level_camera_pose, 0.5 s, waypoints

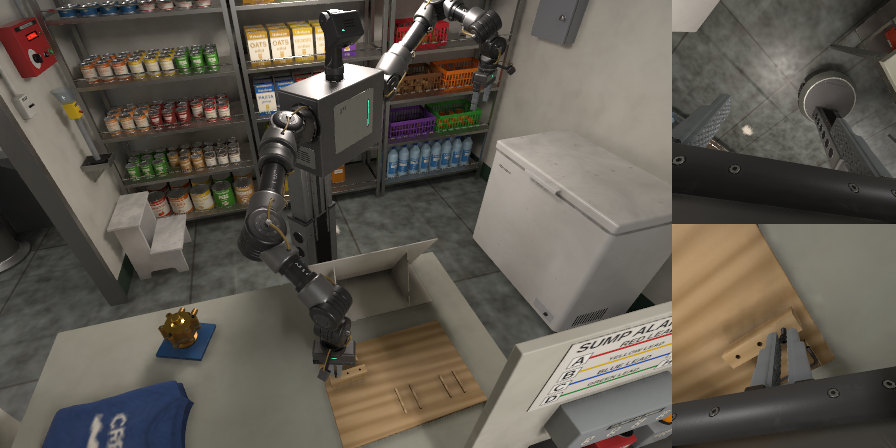R -35 950 515, 0 100 0, -100 0 5, 9. L 559 541 1415, 0 100 0, -63 0 -77, 110. Base. Camera 1023, -2 63 78, 100 4 0
R491738379500600500400500505009 L640635604500600500437500423110 B500500500

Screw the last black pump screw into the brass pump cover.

R489719378499600500400499492000
